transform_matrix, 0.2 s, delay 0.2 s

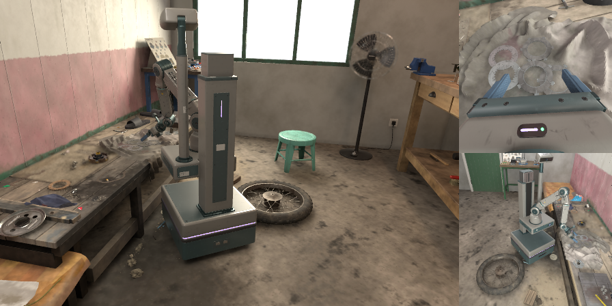R 526 227 61, 58 53 -63, 68 -74 1, 110. Base. Camera -1602 586 750, 85 -39 -35, -40 -91 3
matrix: 0.457 0.678 0.576 0.526 0.427 -0.735 0.526 0.227 0.780 0.005 -0.625 0.061; gripper: 0.110
base: 0.000 0.000 0.000

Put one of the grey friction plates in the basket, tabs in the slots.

matrix: 0.451 0.670 0.589 0.543 0.420 -0.742 0.523 0.245 0.787 0.012 -0.616 0.031
